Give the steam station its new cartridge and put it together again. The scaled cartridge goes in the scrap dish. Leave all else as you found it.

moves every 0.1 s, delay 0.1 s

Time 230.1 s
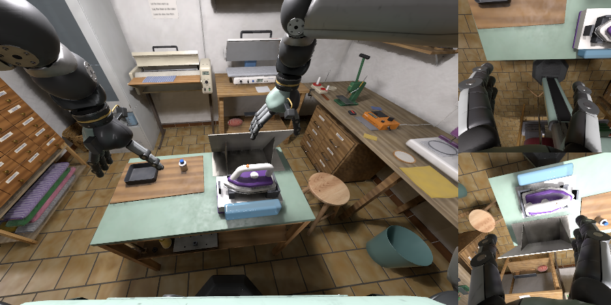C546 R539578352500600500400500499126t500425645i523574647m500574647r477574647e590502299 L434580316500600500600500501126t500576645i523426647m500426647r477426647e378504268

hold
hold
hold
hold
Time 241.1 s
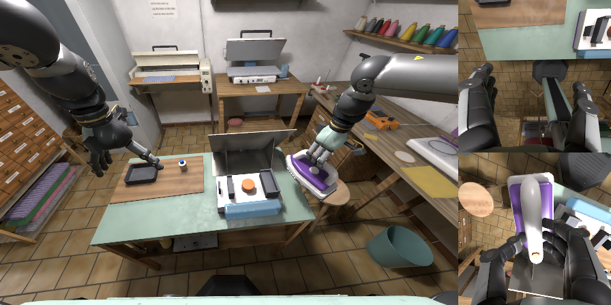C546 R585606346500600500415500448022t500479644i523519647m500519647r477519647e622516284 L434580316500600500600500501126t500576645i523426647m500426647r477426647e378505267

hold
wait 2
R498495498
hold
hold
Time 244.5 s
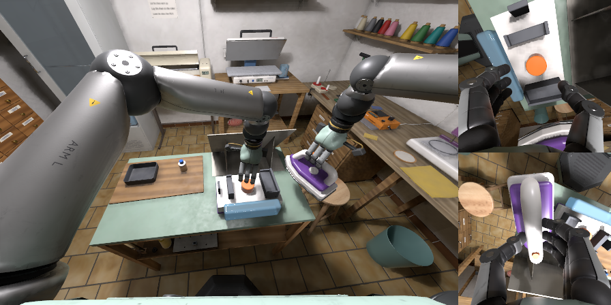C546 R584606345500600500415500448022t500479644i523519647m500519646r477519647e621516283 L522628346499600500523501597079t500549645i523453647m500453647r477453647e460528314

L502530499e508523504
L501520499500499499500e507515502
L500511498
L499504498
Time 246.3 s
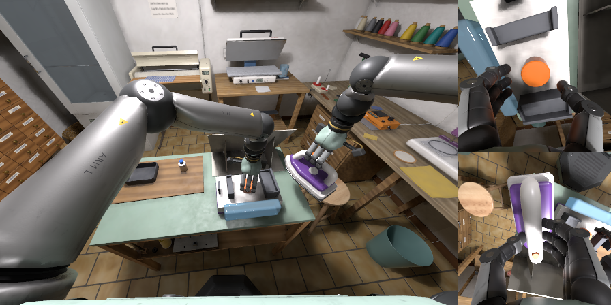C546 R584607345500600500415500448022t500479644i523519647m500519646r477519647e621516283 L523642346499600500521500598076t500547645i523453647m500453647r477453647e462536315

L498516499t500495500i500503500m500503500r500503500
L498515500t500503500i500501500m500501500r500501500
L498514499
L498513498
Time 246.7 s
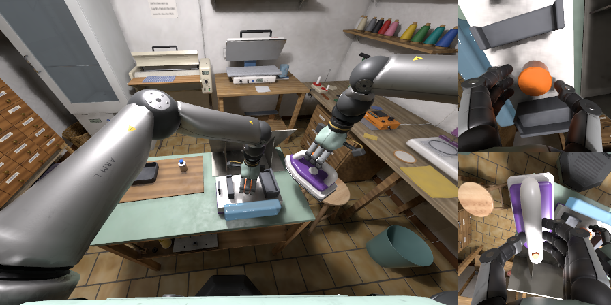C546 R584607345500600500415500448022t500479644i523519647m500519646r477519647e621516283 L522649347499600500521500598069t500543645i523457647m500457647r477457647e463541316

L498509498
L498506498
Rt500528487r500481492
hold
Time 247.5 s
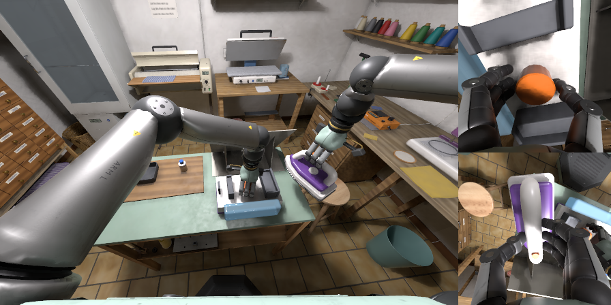C546 R584607345500600500415500448022t500479644i523518646m500518646r477518646e621516283 L522653347500600500521500598067t500543645i523459647m500459647r477459647e463544316

Lt500495500i500505500m500505500r500505500
Lt500495500i500505500m500505500r500505500
Lt500495500i500505500m500505500r500505500
Lt500495500i500505500m500505500r500505500
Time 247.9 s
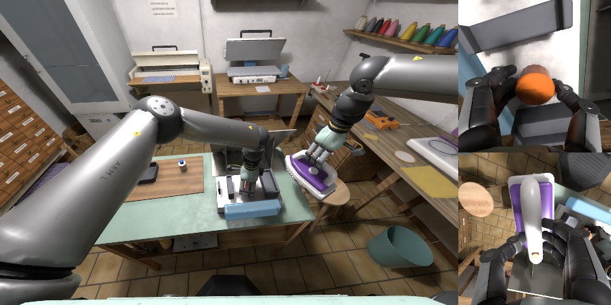C546 R584607345500600500415500448022t500479644i523518646m500518646r477518646e621516283 L522653347500600500521500598058t500539645i523464647m500464647r477464647e463545316

Lt500500499i500505500m500505500r500505500
Li500505500m500500499r500505500
Lt500501500i500505500r500505500
Li500506500r500506500
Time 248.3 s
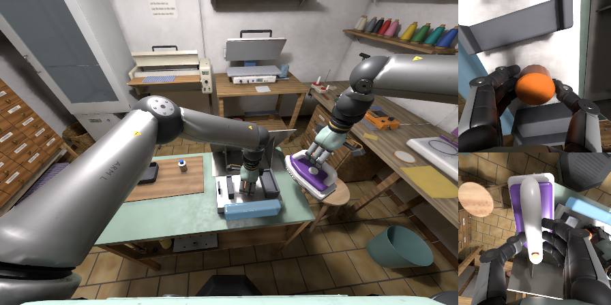C546 R584607345500600500415500448022t500479644i523518646m500518646r477518646e621516283 L522653347500600500521500598057t500539645i523470647m500464646r477470647e463545316

Li500506499r500506499
Li500506499r500506499
Lt500496499i500502499m500501500r500502499
Lt500487498i500505499m500506500r500506499
Lt500479496i500509498m500510499r500510498
Lt500478495i500512497m500511499r500512497
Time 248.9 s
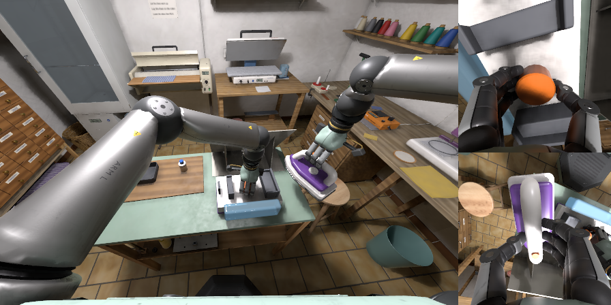C546 R584607345500600500415500448022t500479644i523518646m500518646r477518646e621516283 L522653347500600500521500598055t500538645i523473647m500465646r477473647e463545316

Lt500478494i500513496m500512498r500514496
Li500513497m500513498
Lt500478495
hold
L499497498
L499496498
L499495498
L498494498
L498493499
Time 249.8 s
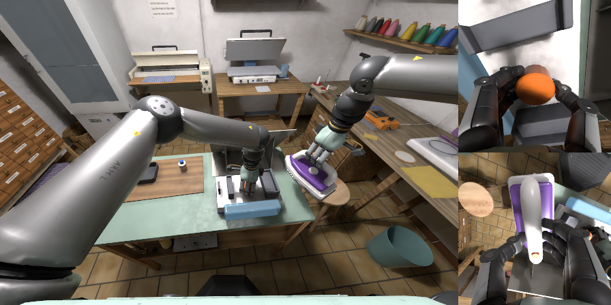C546 R584607345500600500415500448022t500479644i523518646m500518646r477518646e621516283 L522653346499600500521500598053t500536645i523475647m500466646r477474647e463544316

L499492499
hold
hold
L499495499500498500500t500469490i500516495m500516496r500517495
L499497499500495500500t500468489i500517494m500518496r500518495
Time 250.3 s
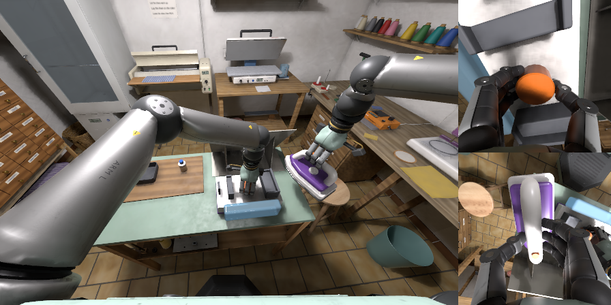C546 R584607345500600500415500448022t500479644i523518646m500518646r477518646e621516283 L522653346499600500520500598053t500536645i523475647m500466647r477474647e463544316

L498497498501492499500t500468489
L498497498501489499500r500519494
L499497498500487500500
L499497498500486500500
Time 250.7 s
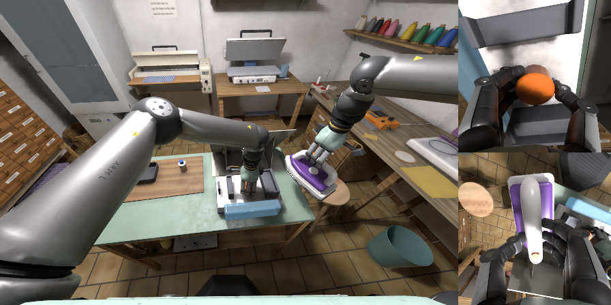C546 R584607345500600500415500448022t500479644i523518646m500518646r477518646e621516283 L522653346500600500508500600052t500536645i523475646m500466647r477474647e462545316

L498497498500485500500
L498497498500485500500
L498497498501485500500
L498497498501486500500
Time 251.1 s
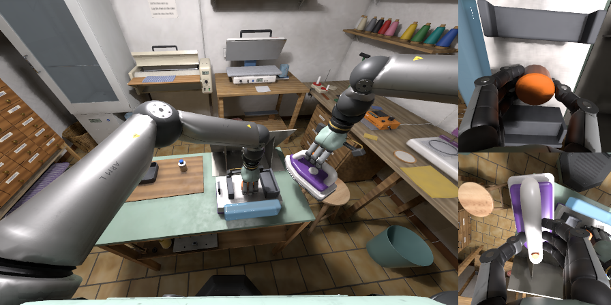C546 R584607345500600500415500448022t500479644i523518646m500518646r477518646e621516283 L522653346500600500485500599052t500536645i523475646m500466647r477474647e462548317

L498497498500486500500
L498497498500488500500
L498497498501493500500
hold
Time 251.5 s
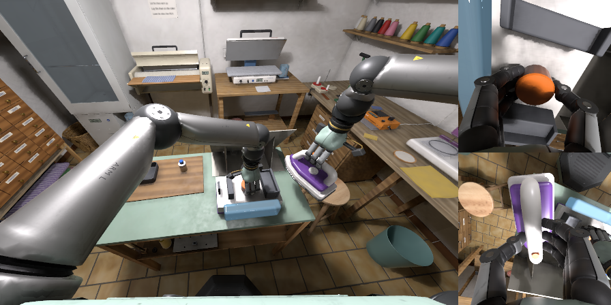C546 R584607345500600500415500448022t500479644i523518646m500518646r477518646e621516283 L522653346500600499470500595052t500536645i523475646m500466647r477474647e461549317

hold
L499496499500494500500
L499495499500488500500
L498495498501486500500
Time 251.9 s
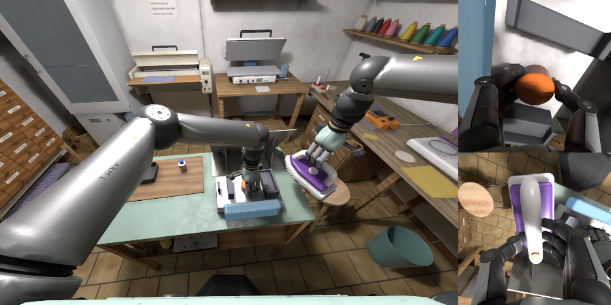C546 R584607345500600500415500448022t500479644i523518646m500518646r477518646e621516283 L522653346500600499463501593052t500536645i523475647m500466647r477474647e461550317

L498495498501486500500
L498495499500486500500
L498495499500488500500
L498495499501492500500
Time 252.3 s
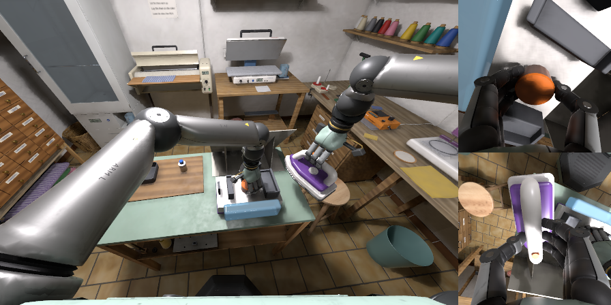C546 R584607345500600500415500448022t500479644i523518646m500518646r477518646e621516283 L522653346500600499443501582052t500536645i523475647m500466647r477474647e460552317

hold
hold
L498496499500494500500e504498500
L498495499500488500500
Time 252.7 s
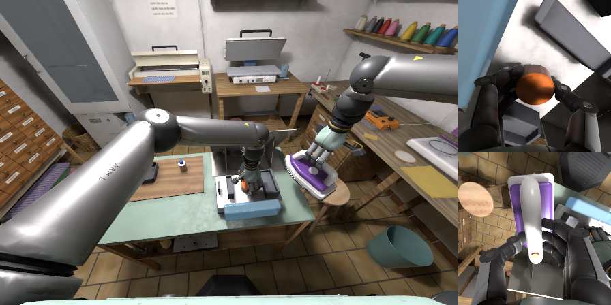C546 R584607345500600500415500448022t500479644i523518646m500518646r477518646e621516283 L522653346500600499440500580052t500536645i523475647m500466647r477474647e460552317

L498495499501487500500
L498496499501486500500
L498496499501486500500
L498496499500487500500
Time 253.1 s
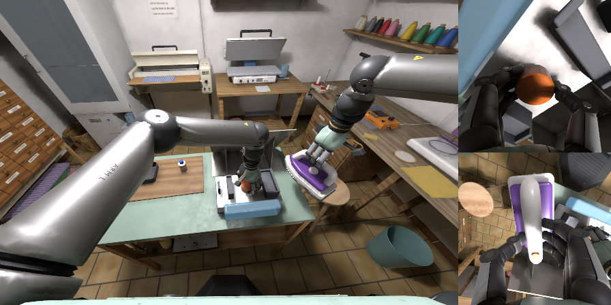C546 R584606345500600500415500448022t500479644i523518646m500518646r477518646e621516283 L522653346500600500425500566052t500536645i523475647m500466647r477474647e460553317

L498496499500492501500
hold
hold
Rt500528487i500482492m500482492r500482492 L498496499501494500500e504495500
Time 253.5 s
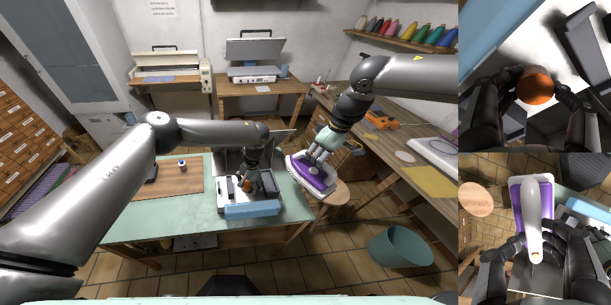C546 R584607345500600500415500448022t500479644i523518646m500518646r477518646e621516283 L522653346500600499419500559052t500536645i523475647m500466647r477474647e460554317

L498496499501488500500e504494499
L498496499501486500500e504495500
L498496499500486500500e503501500
L498496499500486500500
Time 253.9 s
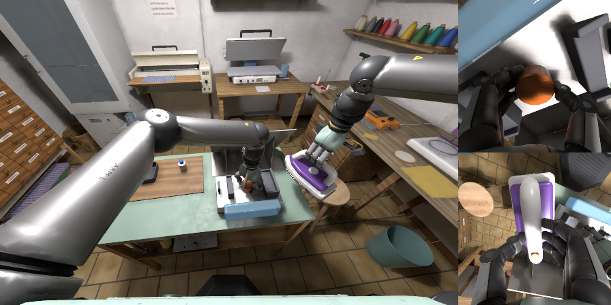C546 R584607345500600500415500448022t500478645i523518646m500518646r477518646e621517283 L522653346500600500410500544052t500536645i523475647m500466647r477474647e460552317

L498496499501487500500
L498496499501492501500
Li500517495m500519495
hold
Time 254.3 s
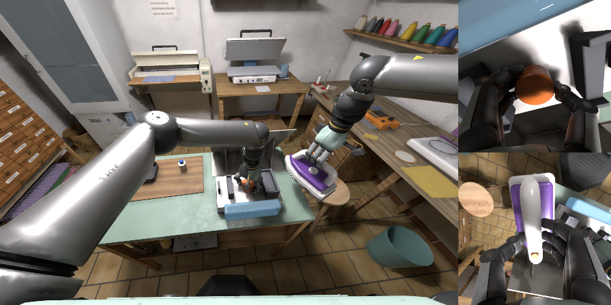C546 R584606345500600500415500448022t500478645i523518646m500518646r477518646e621516283 L523652346500600500405500531052t500536645i523475647m500466647r477474647e460554317

hold
L497496499500494500500e504495500
L497496499500488500500e504494499
L497496499501487501500e505497499
